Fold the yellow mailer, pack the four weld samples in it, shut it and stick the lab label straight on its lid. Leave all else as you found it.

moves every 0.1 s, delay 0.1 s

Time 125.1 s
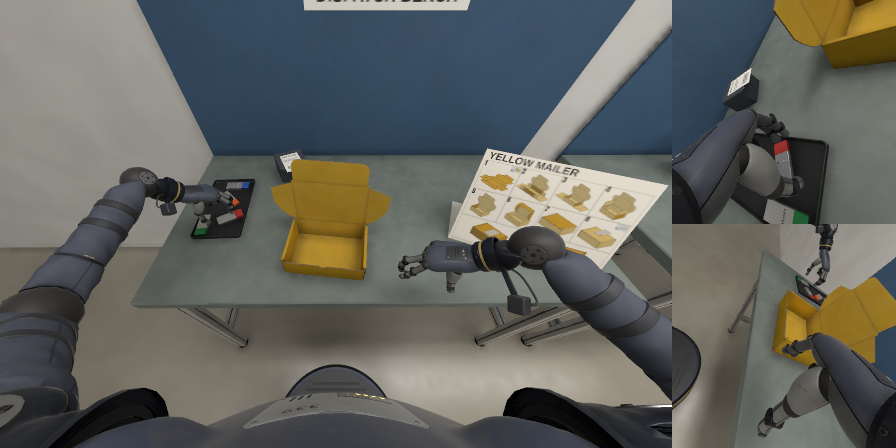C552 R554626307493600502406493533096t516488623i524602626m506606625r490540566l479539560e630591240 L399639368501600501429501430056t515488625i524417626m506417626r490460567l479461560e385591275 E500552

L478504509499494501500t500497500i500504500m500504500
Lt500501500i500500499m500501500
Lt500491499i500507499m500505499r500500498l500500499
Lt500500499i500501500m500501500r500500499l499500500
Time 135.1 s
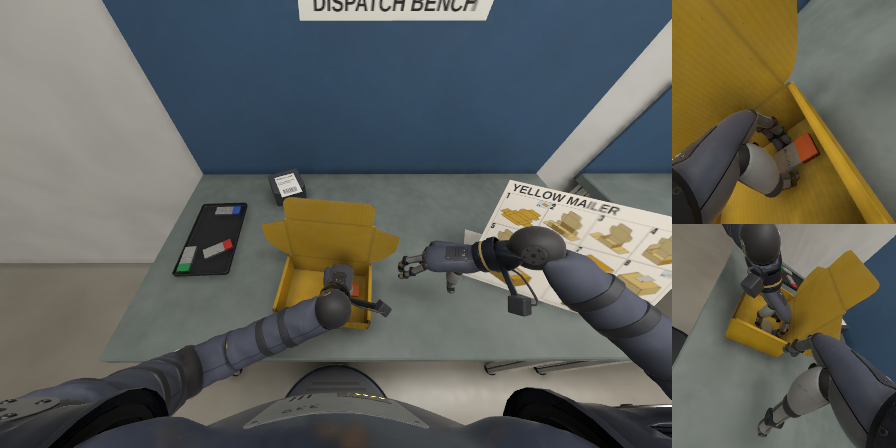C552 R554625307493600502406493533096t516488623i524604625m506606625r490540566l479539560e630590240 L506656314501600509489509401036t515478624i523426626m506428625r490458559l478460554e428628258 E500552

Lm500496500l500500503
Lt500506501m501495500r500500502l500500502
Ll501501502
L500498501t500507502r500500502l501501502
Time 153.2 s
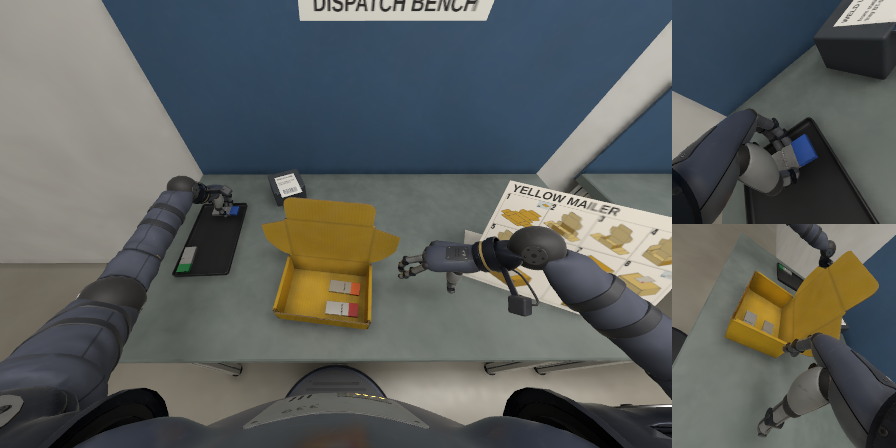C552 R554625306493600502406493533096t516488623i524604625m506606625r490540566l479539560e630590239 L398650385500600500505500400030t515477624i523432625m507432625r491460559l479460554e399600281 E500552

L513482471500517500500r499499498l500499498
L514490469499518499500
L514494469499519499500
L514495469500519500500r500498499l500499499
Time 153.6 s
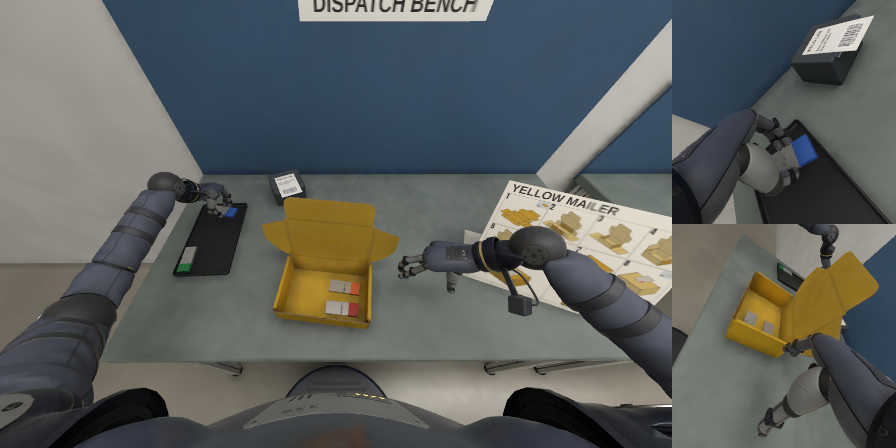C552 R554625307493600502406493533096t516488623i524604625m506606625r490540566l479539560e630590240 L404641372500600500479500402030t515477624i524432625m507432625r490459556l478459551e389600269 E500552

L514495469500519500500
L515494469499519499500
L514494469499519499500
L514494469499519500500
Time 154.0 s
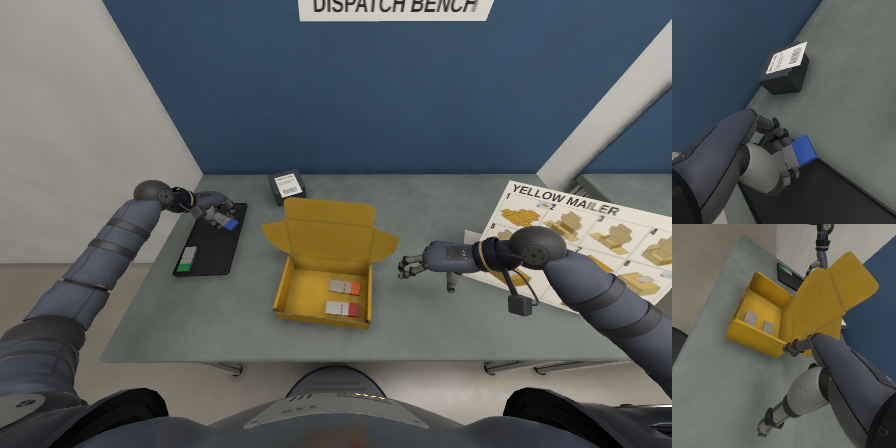C552 R554625307493600502406493533096t516488623i524604625m506606625r490540566l479539560e630590240 L411638359500600501452500412030t515477624i524432625m507432625r490458556l478458551e383598260 E500552

L514494468500518500500
L514494468500518499500
L514494468499519499500
L514494469499519500500
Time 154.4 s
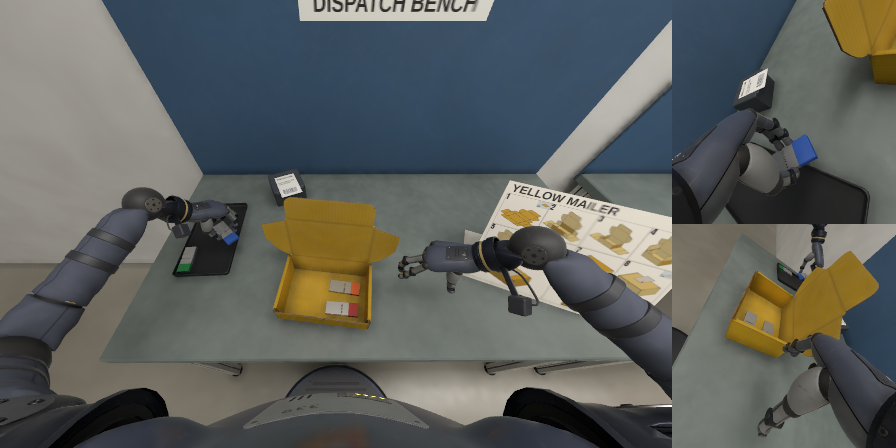C552 R554625307493600502406493533096t516488623i524604625m506606625r490540566l479539560e630590240 L417636345500600501430500429030t515477624i524432625m507432625r490458556l478458551e378595253 E500552

L513494469500519500500
L514494469500519499500
L515494468499518499500
L517494467499516500500
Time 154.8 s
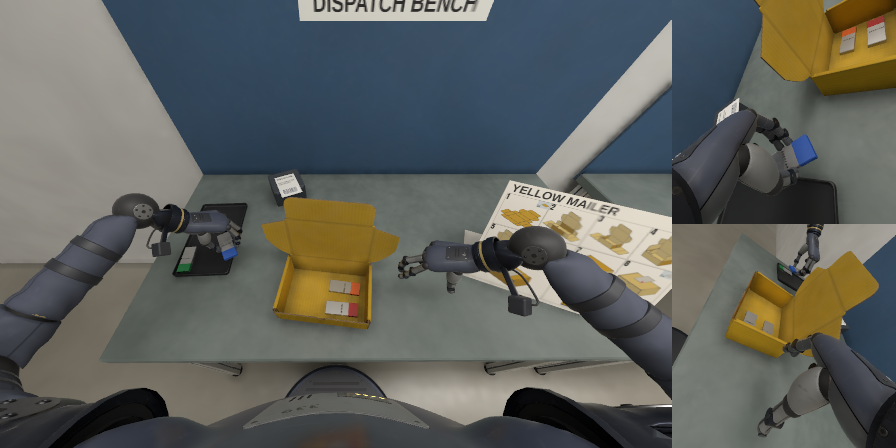C552 R554625307493600502406493533096t516488623i524604625m506606625r490540566l479539560e630590240 L424633331500600501412501452030t515477624i524432625m507432625r490458556l478458551e374591248 E500552

L523494468499507500500
L526495471499496500500
L524497480500488499500t504469489
L519499490500483499500
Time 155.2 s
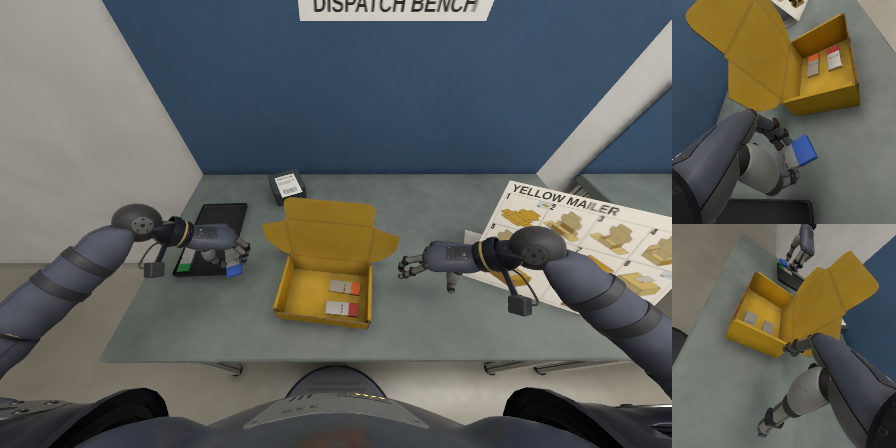C552 R554625307493600502406493533096t516488623i524604625m506606625r490540566l479539560e630590240 L434631318500600500410500456030t515477624i524432625m507432625r490458556l478458551e372588241 E500552

L515500496500482500500
L513501499500482500500
L512500500500481499500
L512500500500481500500
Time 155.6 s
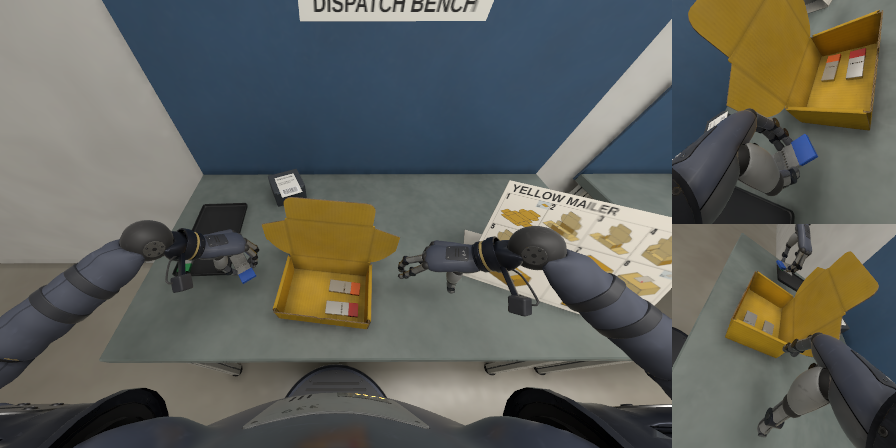C552 R554625307493600502406493533096t516488623i524604625m506606625r490540566l479539560e630590239 L441631317500600500426500433030t516477624i524432625m507432625r490458556l478458551e373591239 E500552

L512500500500482500500
L512501501500482500500
L513501502500482500500
L514501501500482500500
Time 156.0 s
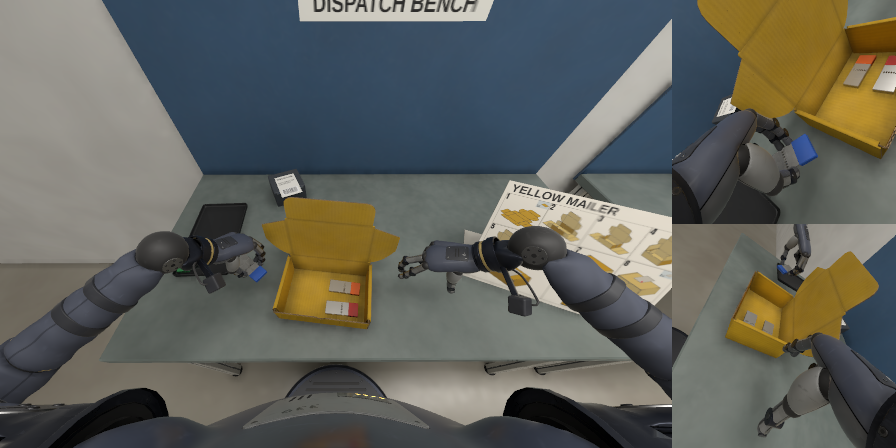C552 R554625307493600502406493533096t516488623i524604625m506606625r490540566l479539560e630590240 L446631317500600500447500415030t516477624i524432625m507432625r490458556l478458551e379600240 E500552

L516501500500481500500
L518502500500481500500
L522502500500482500500
L527503499500483501500
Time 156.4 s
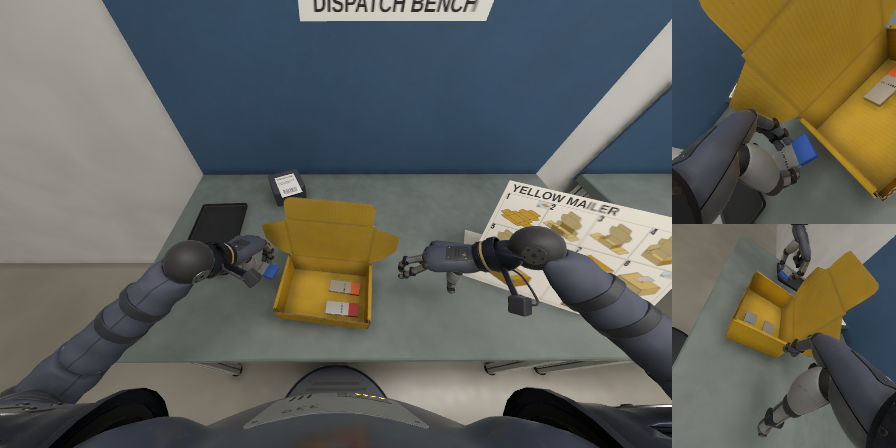C552 R554625307493600502406493533096t516488623i524604625m506606625r490540566l479539560e630590240 L453632318501600500474501403030t516477624i524432625m507432625r490458556l478458551e392613244 E500552

L537504498500487501500
L546504496500492500500
L551504494
L549504493500501501500
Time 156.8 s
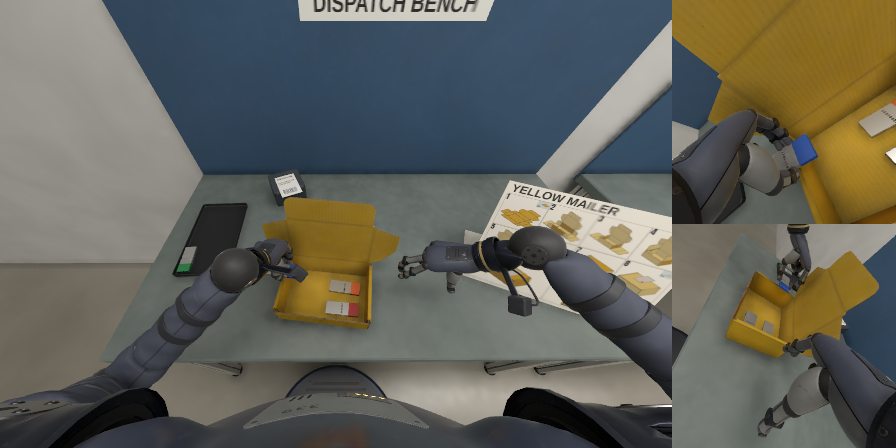C552 R554625306493600502406493533096t516488623i524604625m506606625r490540566l479539560e630590240 L471634316501600500491500400030t516477624i524432625m507432625r490458556l478458551e412624252 E500552

L530502496
L510500499
hold
hold
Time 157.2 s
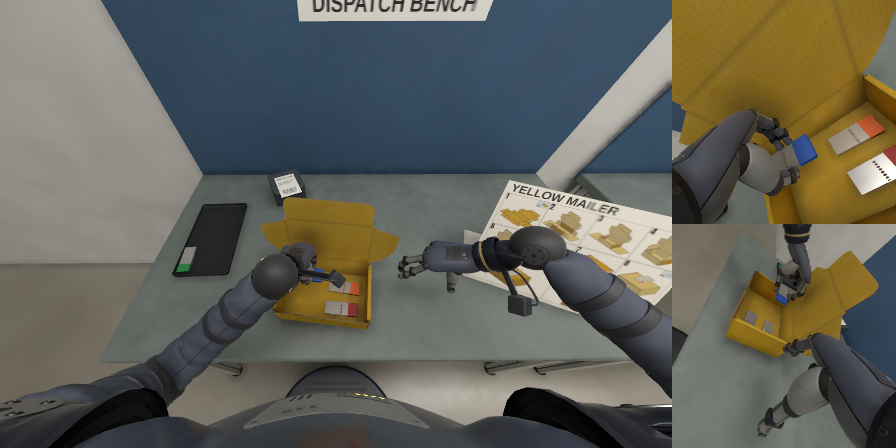C552 R554625307493600502406493533096t516488623i524604625m506606625r490540566l479539560e630590239 L482635315500600500490500401030t516477624i524432625m507432625r490458556l478458551e419626254 E500552

hold
hold
L499521501503500499500
L498542502506500499500i498516495m498515495
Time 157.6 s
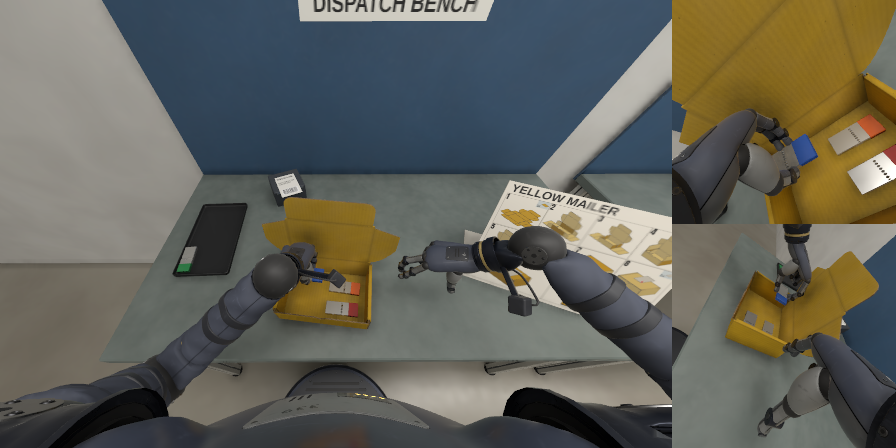C552 R554625307493600502406493533096t516488623i524604625m506606625r490540566l479539560e630590239 L482636316500600501489501401030t516477624i524432625m507432625r490457556l478458551e417627252 E500552

L497544500506500499500
L497535500505500499500e487497482
L499526500
L500518500t501476493i498512496m500511496
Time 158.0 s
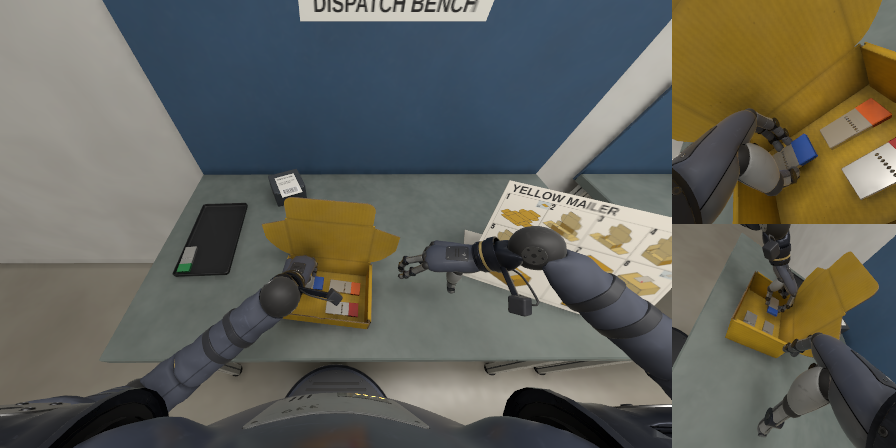C552 R554625307493600502406493533096t516488623i524604625m506606625r490540566l479539560e630590240 L481652316501600508489508401030t516477624i524432625m506432625r490457556l478458551e413626244 E500552

L500509500t500492499i499504499m500504499
Lt500501500i500499500m500499500
Lt500502500i501498500m500498500
Lt500503500i500497500m500497500
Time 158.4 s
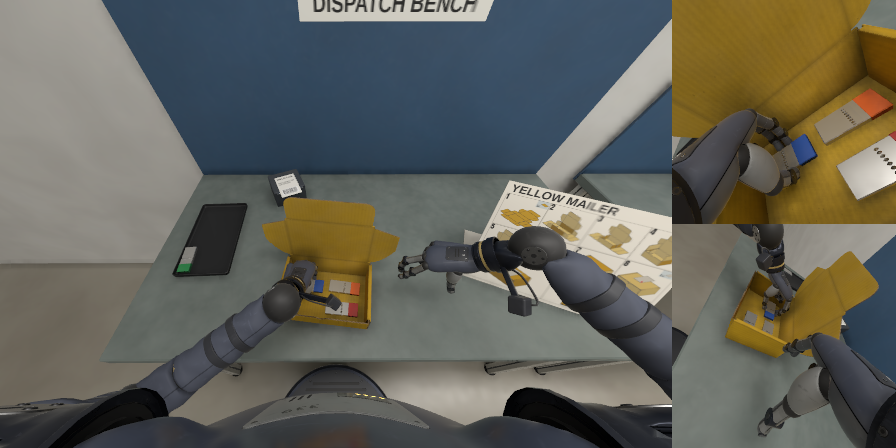C552 R554625307493600502406493533096t516488623i524604625m506606625r490540566l479539560e630590240 L481656317501600509490509401033t516478624i524430625m506430626r490457556l478458551e412626242 E500552

Lt500505500i500497500m500497500
Lt499505500i500497500m500497499r500500503l500502503
Li500498500r500501503l500501503
Lr500502507l501502506
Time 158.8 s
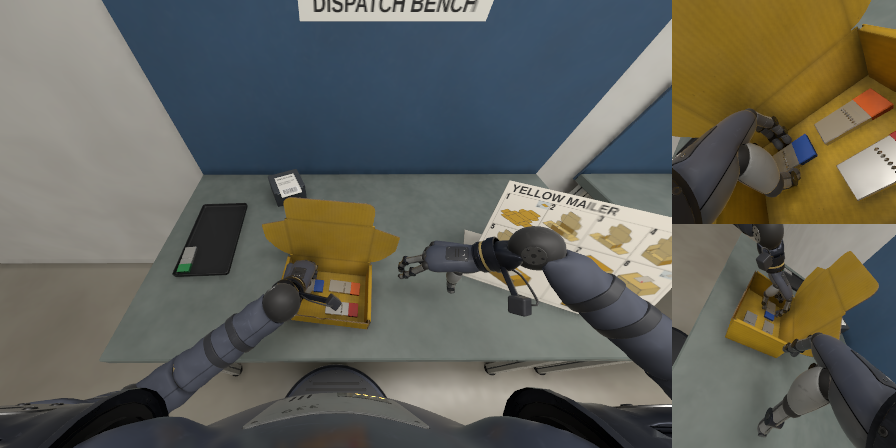C552 R554625307493600502406493533096t516488623i524604625m506606625r490540566l479539560e630590240 L481656317501600509490509401038t516480624i524426625m506427625r490458557l478459552e412626242 E500552

Lt498503501r500501504l501501503
Lt498503501l501502503
Lm501498501r500500502l501501503
L499502500
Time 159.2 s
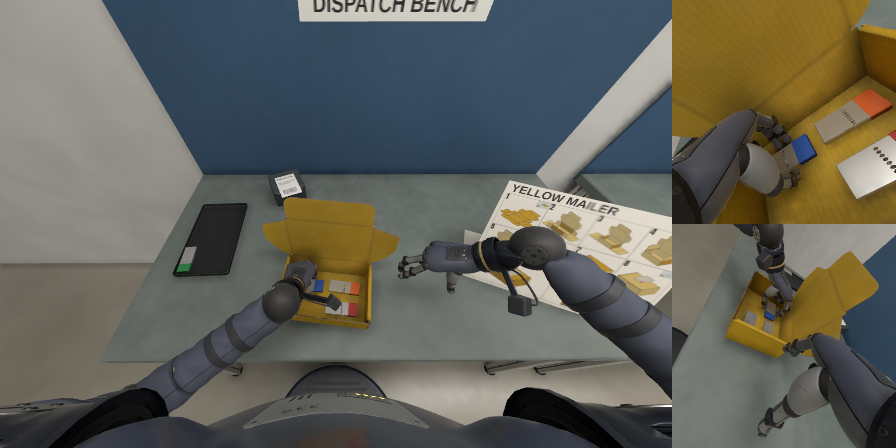C552 R554625307493600502406493533096t516488623i524604625m506606625r490540566l479539560e630590240 L481656317501600509490509401039t516480624i524426625m506426625r490459563l479461558e412626242 E500552

L499498500t498504501r500500502l500500502
L499480499r500500502
L499458499500501500500t499501500m500501500
L494451499500503500500t501498499
L486458499500507501500
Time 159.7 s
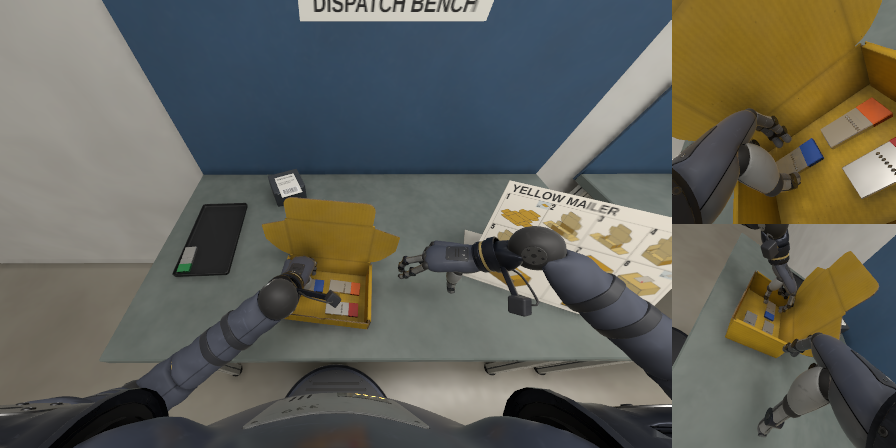C552 R554625307493600502406493533096t516488623i524604625m506606625r490540566l479539560e630590239 L480644316502600509489509401042t514483625i524426625m507425626r490459565l479461559e412625246 E500552

L474474500499512501500t501498500
L465488500498516501500t500499500e449470499
L460494500498518501500e442461493
L460495500499518501500e444455489
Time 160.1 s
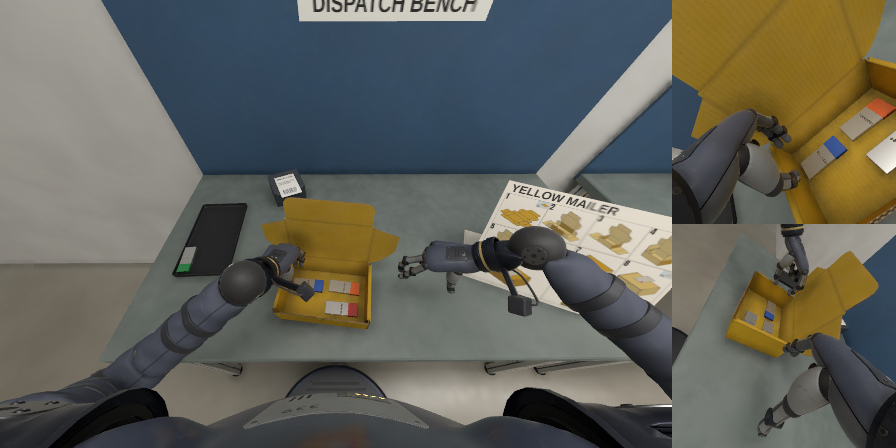C552 R554625307493600502406493533096t516488623i524604625m506606625r490540566l479539560e630590239 L468635315501600507469507405040t515481625i524426625m507426626r490459565l479461559e393614247 E500552

L460496501499518500500e449450487
L460496503498518500500m500499500e454445489
L458496507498518501500
L455498512499517501500t500501500i500499500
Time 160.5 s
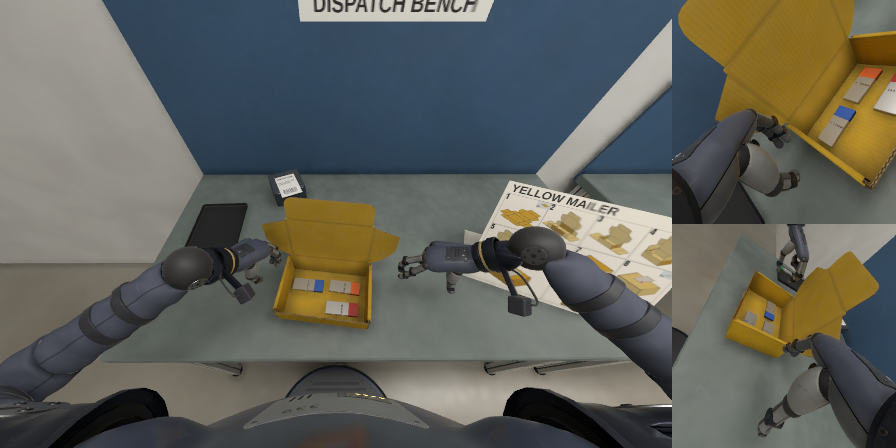C552 R554625307493600502406493533096t516488623i524604625m506606625r490540566l479539560e630590240 L450633316501600504444504417040t515480624i524426625m507426626r490459565l479461559e373590242 E500552

L454499519499515500500
L454500525498514500500t500502500i500498500m500499500
L456501529499512500500
L459503531499511500500t500502500m500498500
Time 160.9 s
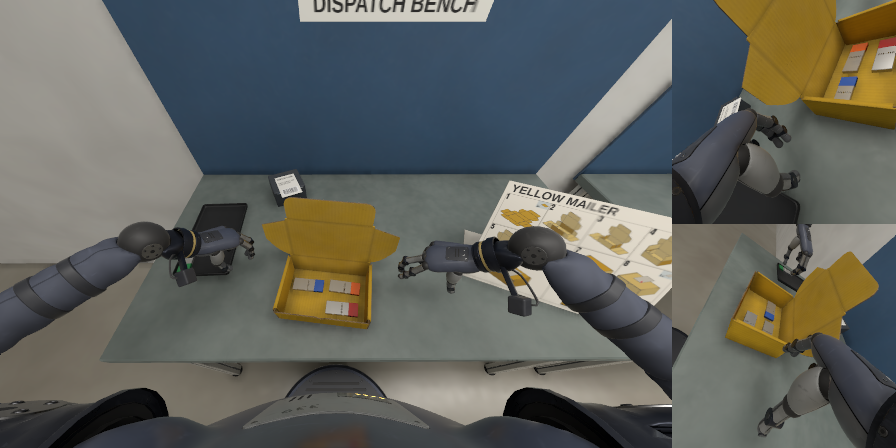C552 R554625307493600502406493533096t516488623i524604625m506606625r490540566l479539560e630590240 L429632325501600502427502432042t515482624i524424625m507425626r490459565l479461559e367577243 E500552

L460504532499510501500
L459504533500510501500t500502500i500498500m500498500
L459504533500510501500
L460504532499510501500t500502500m500498500
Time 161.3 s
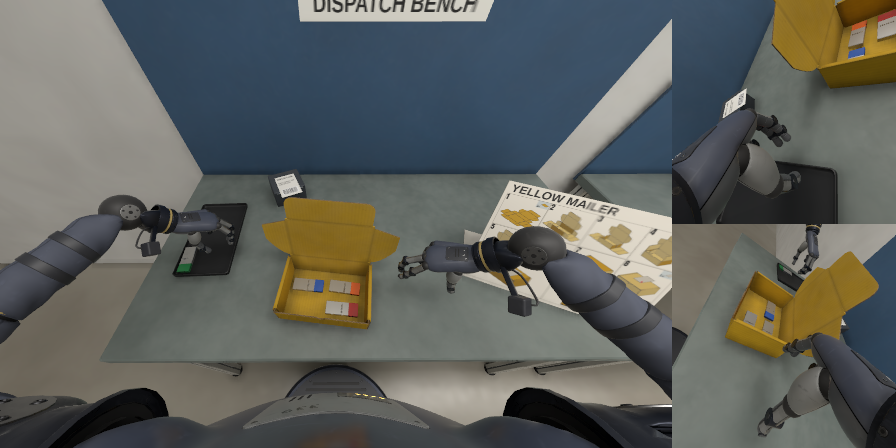C552 R554625307493600502406493533096t516488623i524604625m506606625r490540566l479539560e630590240 L411634339501600502417502444046t515483624i524423625m507423626r490459565l479461559e372584252 E500552

L460507531499510501500
L459511529500508501500
L461520525500505501500
L465526519
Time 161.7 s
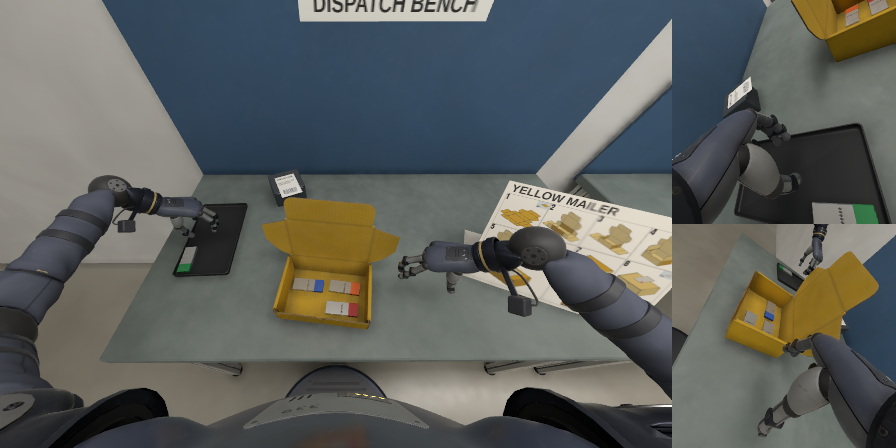C552 R554625306493600502406493533096t516488623i524604625m506606625r490540566l479539560e630590239 L393638352501600500410501456049t515485624i524422625m507421626r490459565l479461559e380588269 E500552

L479518510
L492507502500500502500
hold
hold
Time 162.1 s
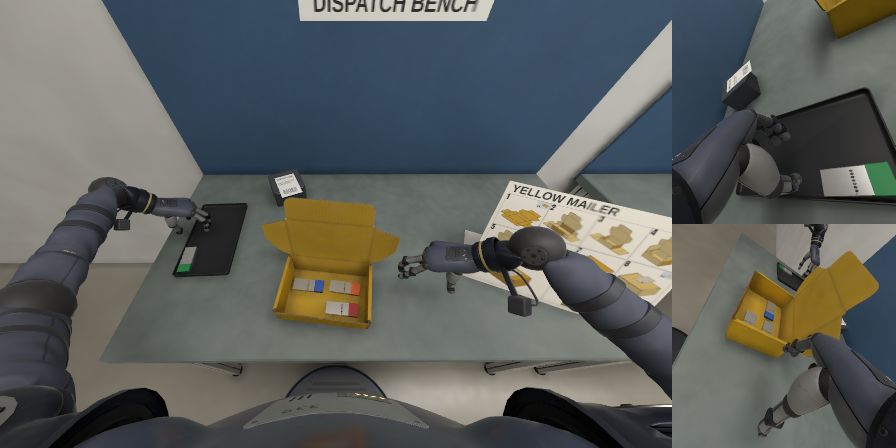C552 R554625306493600502406493533096t516488623i524604625m506606625r490540566l479539560e630590239 L386644355501600500410501457049t515485624i524422625m507421626r490459565l479461559e383588274 E500552

hold
hold
hold
L499500500
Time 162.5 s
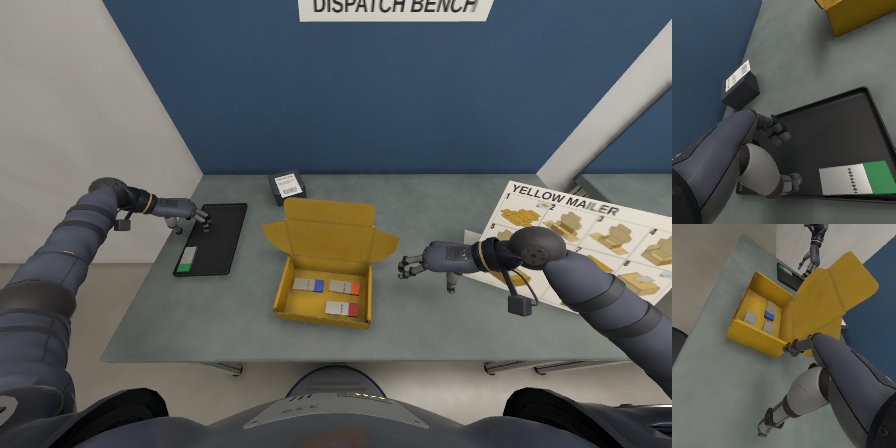C552 R554625306493600502406493533096t516488623i524604625m506606625r490540566l479539560e630590239 L385644355500600500410500457049t515485624i524422625m507421626r490459565l479461559e383588273 E500552

hold
hold
hold
L502517497
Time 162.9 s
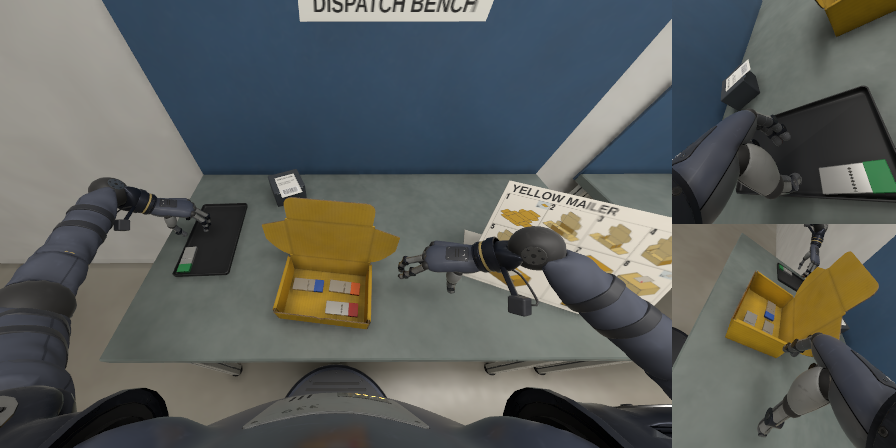C552 R554625307493600502406493533096t516488623i524604625m506606625r490540566l479539560e630590240 L385644355500600500410500457049t515485624i524422625m507421626r490459565l479461559e383588274 E500552

L503532494
L502531495
L501522498
L502511496
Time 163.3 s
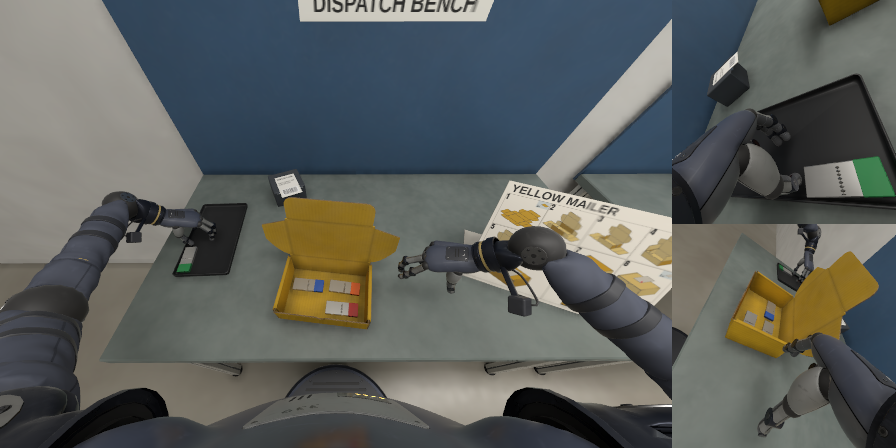C552 R554625307493600502406493533096t516488623i524604625m506606625r490540566l479539560e630590239 L386656354500600500410500457049t515485624i524422625m507421626r490459565l479461559e386592274 E500552

L505503494
L507501493
L508501494t501500500m500499500
L510501495
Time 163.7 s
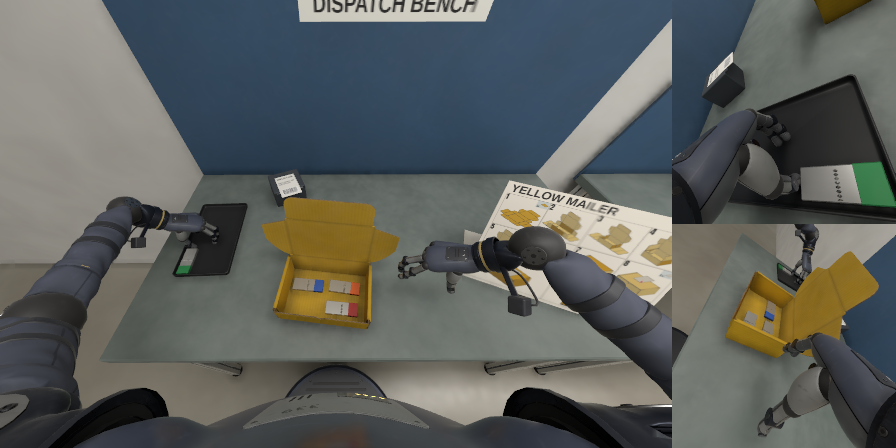C552 R554625307493600502406493533096t516488623i524604625m506606625r490540566l479539560e630590240 L389657352500600501410500457048t514485624i524422625m507422625r490459565l479461559e384593270 E500552

L511501497
L512501498m499499500
L511499499i499499500
L505490500t502500500
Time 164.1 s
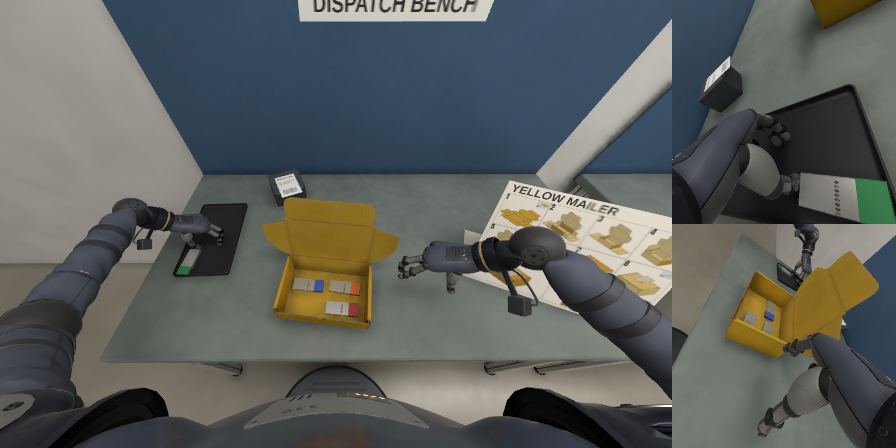C552 R554625307493600502406493533096t516488623i524604625m506606625r490540566l479539560e630590239 L394657351500600500410500457049t514485624i524422625m506421625r490459565l479461559e384594268 E500552

L498479501500502500500
L493479496500508500500m501500500
L491485489500514500500
L491490486500517499500i501500500
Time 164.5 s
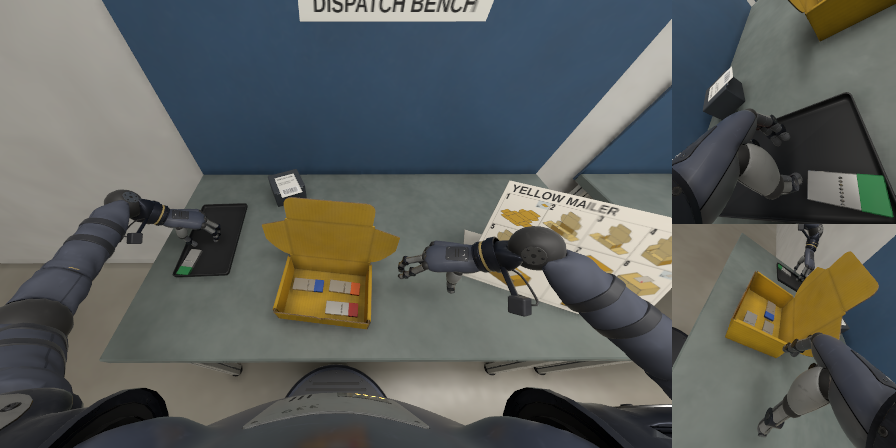C552 R554625307493600502406493533096t516488623i524604625m506606625r490540566l479539560e630590240 L391649349500600500405500467049t516485624i523421625m506421625r490459565l479461559e382591268 E500552

L490493485500517499500t499500500
L490494485500517500500
L490493485500517500500
L491494485499517500500
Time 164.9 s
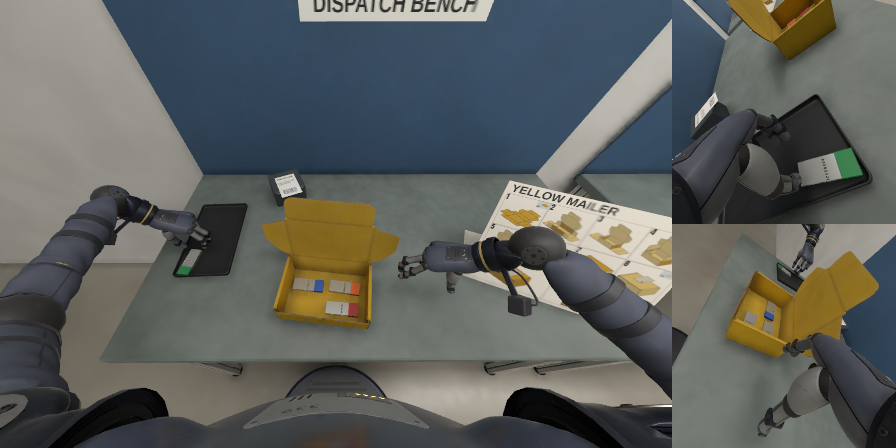C552 R554625307493600502406493533096t516488623i524604625m506606625r490540566l479539560e630590240 L387646342500600501400501493049t515485624i524421625m507421625r490459565l479461559e381589269 E500552

L491494485499517500500
L491494485500517500500
L491495486500516500500
L494497491499510501500
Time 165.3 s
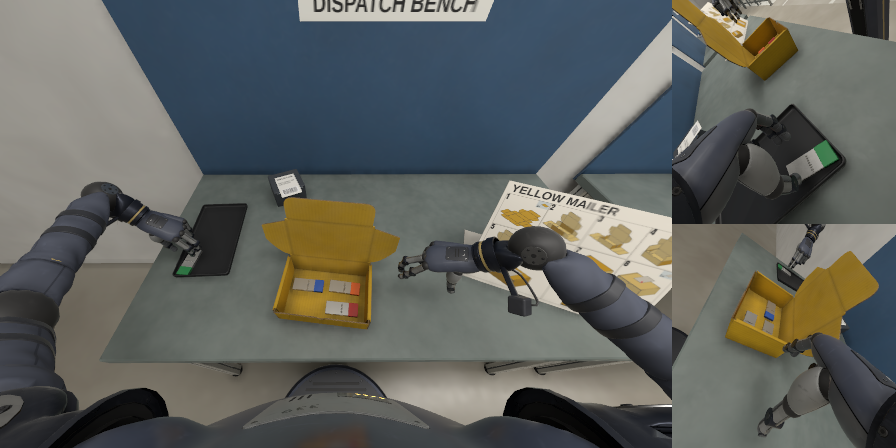C552 R554625307493600502406493533096t516488623i524604625m506606625r490540566l479539560e630590239 L383644335501600501402501519049t515485624i524421625m507421625r490459565l479461559e380586269 E500552

hold
L500499500500500500500
hold
L500503500500499500500t500497500i500503500m500503500
L500516501500494500500t501492499i499504499m500504499e501503498
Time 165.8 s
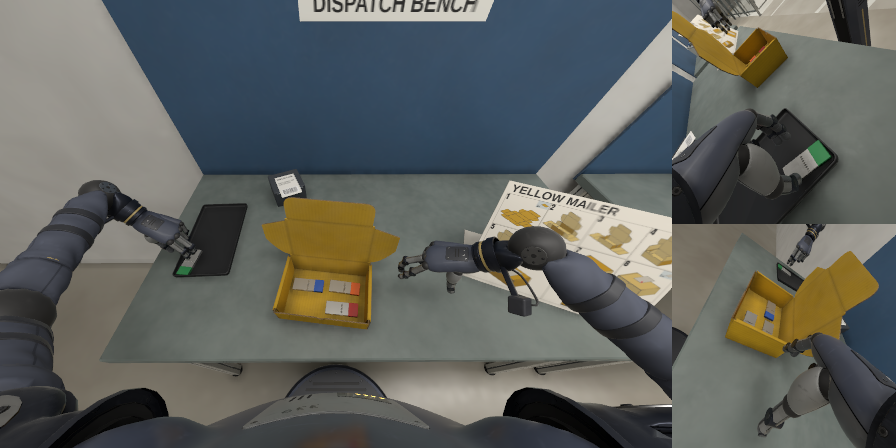C552 R554625307493600502406493533096t516488623i524604625m506606625r490540566l479539560e630590239 L383643334500600500402500521049t515485624i524421625m507421625r490459565l479461559e380586269 E500552

L500528501500489500500t500498500i500502500m500503500e502507497
L500529501500492500500t501492499i499505500m500504499
L501524500500497500500t500502501i500500501m500500501
R500500500 L503515501i500499500
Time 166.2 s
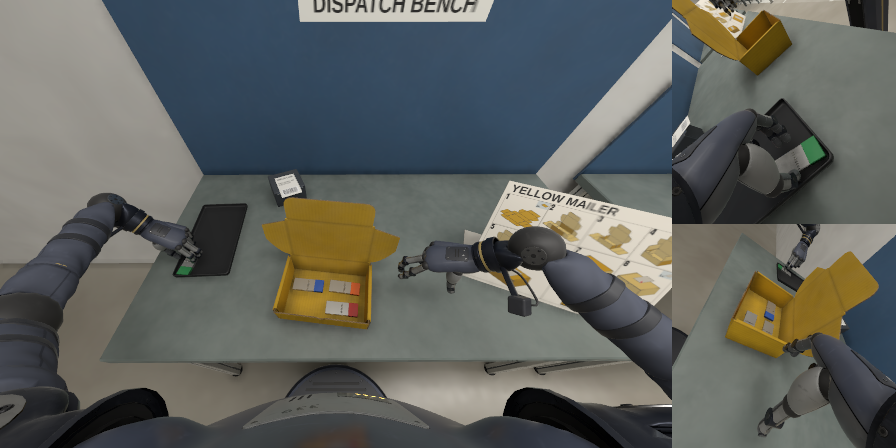C552 R554626307493600502406493533096t516488623i524604625m506606625r490540566l479539560e630590240 L383654335500600500401500511037t516478624i523426625m507426625r490459565l479461559e382590270 E500552

L505508501
Lt500503500
Lt499502500
L500502500
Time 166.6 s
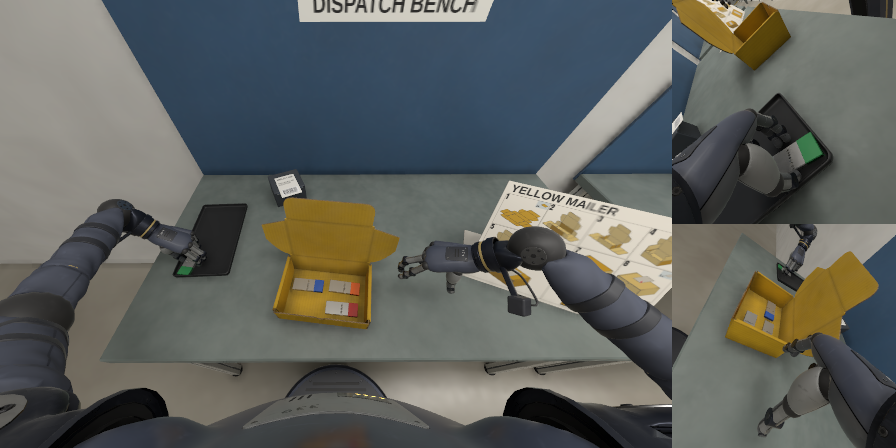C552 R554626307493600502406493533096t516488623i524604625m506606625r490540566l479539560e630590240 L384657335500600500401500510043t516482625i524424625m507425625r490459565l479461559e382591270 E500552

Lt499495500i500505500m500505500
hold
Lt499494500i500505500m500505500
L501502500t500494500i500505500m500505500
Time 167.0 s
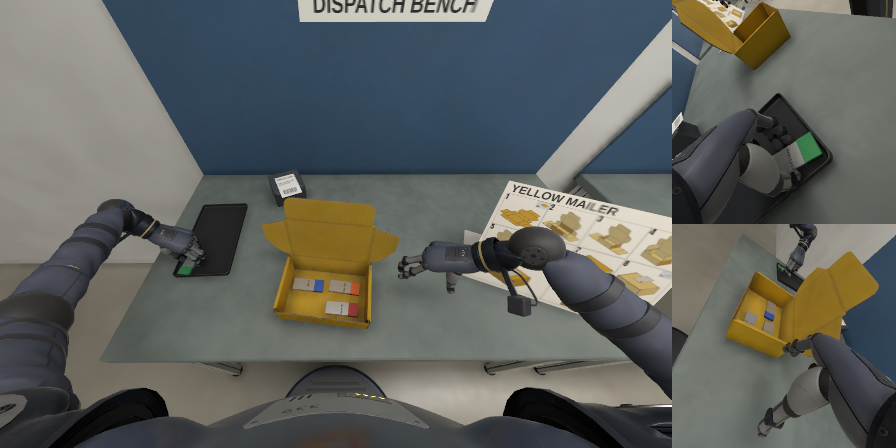C552 R554626307493600502406493533096t516488623i524604625m506606625r490540566l479539560e630590240 L384657335500600500401500510037t515481625i524429625m507430625r490459565l479461559e382591270 E500552

Lm500505500
Lt500499499i500505500m500502500
Lt500491499i500502500m500503499
Lt501479495i499507498m499508497r500500498l500499498
Lt502468490i498512496m499513495r500500497l501500497
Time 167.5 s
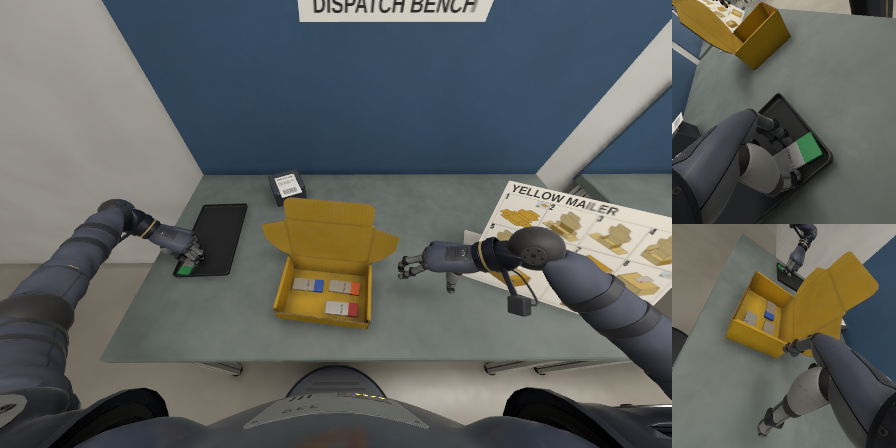C552 R554626307493600502406493533096t516488623i524604625m506606625r490540566l479539560e630590240 L384657335500600500401500510032t515479625i524432626m506432625r490459565l479461559e382591270 E500552

Lt503466489i498514496m499515494l501499497
Lt503467489i498515495m499516494r500500497l501499497
Lr500500497
Ll500500498
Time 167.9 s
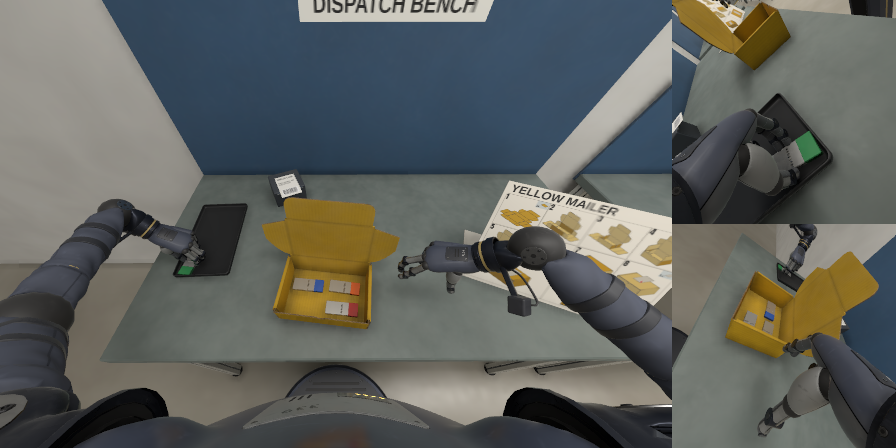C552 R554626307493600502406493533096t516488623i524604625m506606625r490540566l479539560e630590240 L384657335500600500401500510030t515478624i523432625m505433625r490459561l479460555e382591270 E500552

L501494500r500500497l500500498
L501479501
L503467500500497500500r500499497l500499498
L510463495500493500500
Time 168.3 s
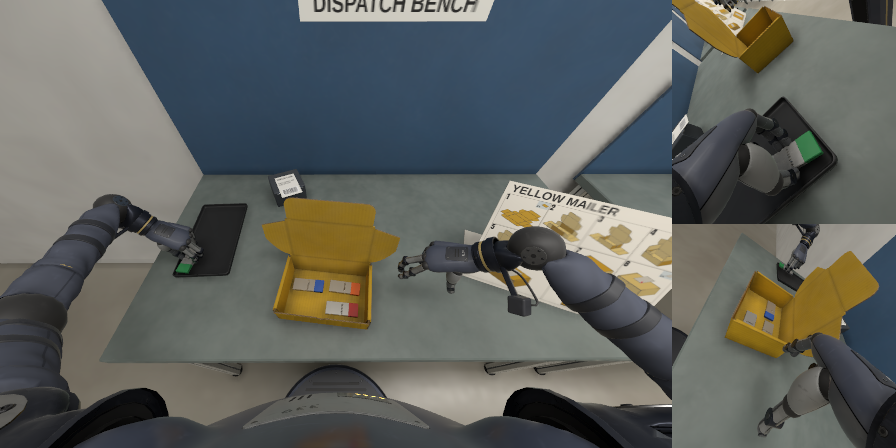C552 R554626306493600502406493533096t516488623i524604625m506606625r490540566l479539560e630590239 L385649335500600500400500509030t515477625i523432625m505433625r490459558l479460553e380588267 E500552

L519470490499489500500
L526481488499484501500r499499499l500499499
L531489487499482501500e484490469
L532491487499481501500e485487472
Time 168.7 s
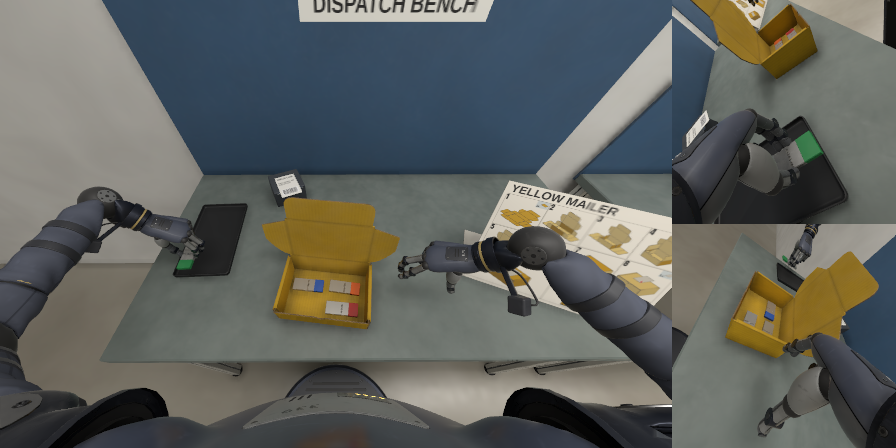C552 R554625307493600502406493533096t516488623i524604625m506606625r490540566l479539560e630590240 L396640331498600499401498487030t515477625i523432625m505433625r490458556l478458551e373584254 E500552

L532492488499481500500e487485475
L531492488499481500500e489484479
L531492487499481501500e491484482
L532492487499481501500
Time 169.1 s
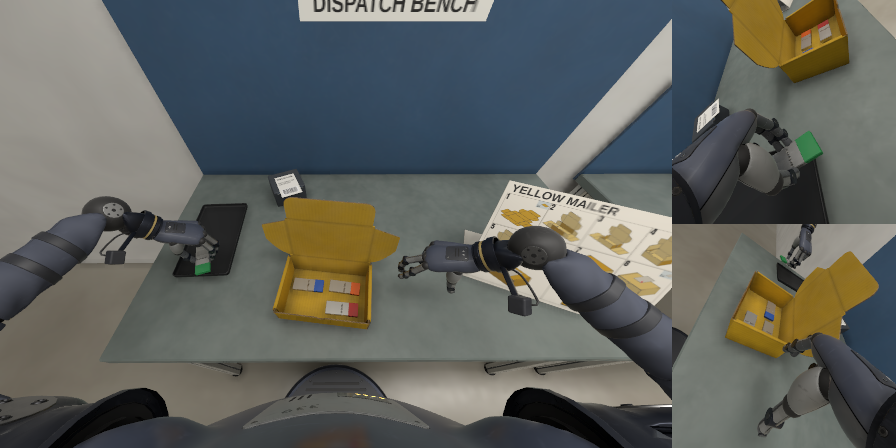C552 R554625307493600502406493533096t516488623i524604625m506606625r490540566l479539560e630590240 L409636325497600496409495459030t515477625i523432625m505433625r490458556l478458551e368578245 E500552

L532492488499481501500
L532493489500481500500
L532494489500481500500t502468489r500499499
L532495488498481501500
